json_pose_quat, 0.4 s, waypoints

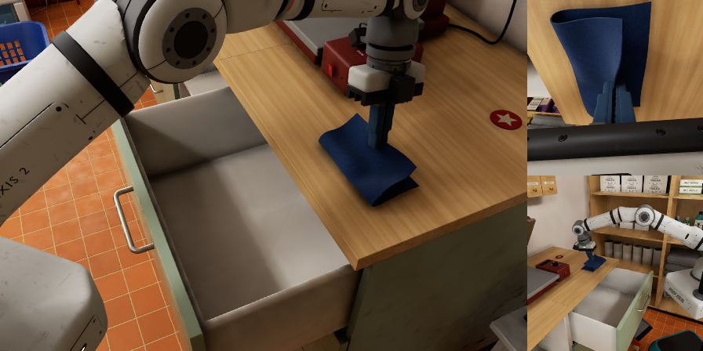R 445 571 298, 10 -27 -96, 68 72 -14, 2. Camera 477 -40 818, -24 65 -72, 94 35 0
{"arm": {"position": [0.445, 0.571, 0.298], "rotation": [0.094, 0.354, 0.924, -0.110], "gripper": 0.002}}

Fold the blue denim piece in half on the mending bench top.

{"arm": {"position": [0.453, 0.580, 0.274], "rotation": [0.093, 0.354, 0.924, -0.112], "gripper": 0.000}}
